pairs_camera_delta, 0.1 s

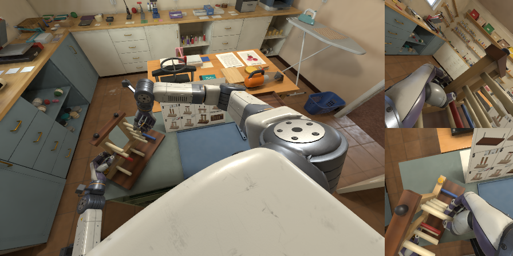R -266 -3 628, -56 79 26, 25 -14 96, 10, tips 15 35 124, 22 60 125, 4 60 125, -13 55 122, -28 57 110. L -405 129 657, 48 -66 58, 88 41 -26, 16, tips 19 -33 124, 22 -64 127, 4 -64 126, -13 -63 122, -27 -59 108. Base. Camera 1609, 0 -57 -82

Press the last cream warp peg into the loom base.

R: position x=-2 y=-1 z=+1 rotation rx=+0.0 ry=+0.0 rz=+0.1 grip=-10 thumb thumb_x=+1 thumb_y=+17 thumb_z=-6 index index_x=+0 index_y=-9 index_z=-3 middle middle_x=+1 middle_y=-7 middle_z=-3 ring ring_x=+0 ring_y=+0 ring_z=+0 little little_x=+0 little_y=+0 little_z=+0 | L: position x=+4 y=+5 z=+7 rotation rx=+0.5 ry=+1.6 rz=-0.8 grip=-15 thumb thumb_x=+0 thumb_y=-28 thumb_z=-12 index index_x=-2 index_y=+22 index_z=-8 middle middle_x=+1 middle_y=+10 middle_z=-4 ring ring_x=+1 ring_y=+6 ring_z=-2 little little_x=+0 little_y=+0 little_z=+0 | base forward=+0 left=+0 turn_left=+0.0
